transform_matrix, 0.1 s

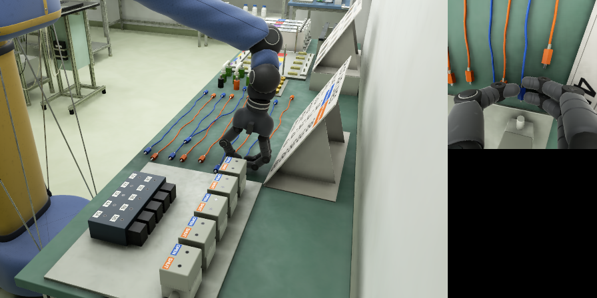R 985 -264 20, -18 0 -98, 98 -2 -18, 4, tips 0 -16 159, 15 8 160, -15 13 160. Camera 1176 -1233 622, -22 84 -49, 97 26 2
matrix: 0.015 0.984 -0.175 0.985 1.000 -0.016 -0.001 -0.264 -0.003 -0.175 -0.985 0.020; gripper: 0.004; thumb: 0.000 -0.016 0.159; index: 0.015 0.008 0.160; middle: -0.015 0.013 0.160

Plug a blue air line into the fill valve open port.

matrix: 0.016 0.984 -0.178 0.983 1.000 -0.017 0.000 -0.265 -0.003 -0.178 -0.984 0.030; gripper: 0.000; thumb: 0.000 -0.010 0.156; index: 0.015 0.003 0.157; middle: -0.015 0.008 0.158
